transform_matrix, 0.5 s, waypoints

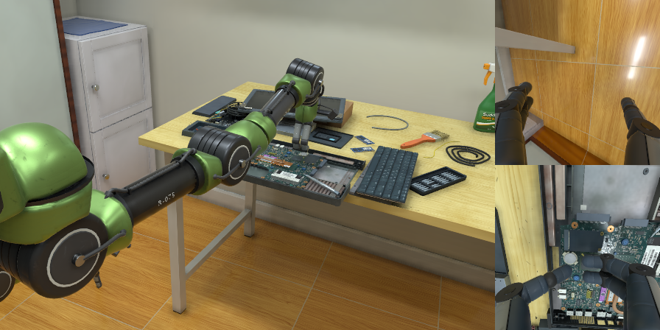R 864 -293 790, 3 1 -100, -99 -16 -3, 13, tips 0 -16 129, 12 14 131, -12 13 130. L 604 221 359, 48 0 -88, -88 0 -48, 126, tips 0 75 145, 12 -74 147, -12 -74 147. Camera -245 -687 1314, 80 41 -45, 47 -88 3
right matrix: 0.158 -0.987 0.028 0.864 -0.987 -0.158 0.008 -0.293 -0.003 -0.029 -1.000 0.790; gripper: 0.013; thumb: 0.000 -0.016 0.129; index: 0.012 0.014 0.131; middle: -0.012 0.013 0.130
left matrix: 0.000 -0.879 0.478 0.604 -1.000 0.000 0.000 0.221 0.000 -0.478 -0.879 0.359; gripper: 0.126; thumb: 0.000 0.075 0.145; index: 0.012 -0.074 0.147; middle: -0.012 -0.074 0.147

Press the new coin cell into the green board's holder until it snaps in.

right matrix: 0.172 -0.981 0.090 0.803 -0.985 -0.170 0.023 -0.285 -0.007 -0.092 -0.996 0.805; gripper: 0.044; thumb: 0.000 -0.032 0.130; index: 0.012 0.031 0.131; middle: -0.012 0.030 0.131
left matrix: 0.000 -0.878 0.479 0.604 -1.000 0.000 0.000 0.221 0.000 -0.479 -0.878 0.359
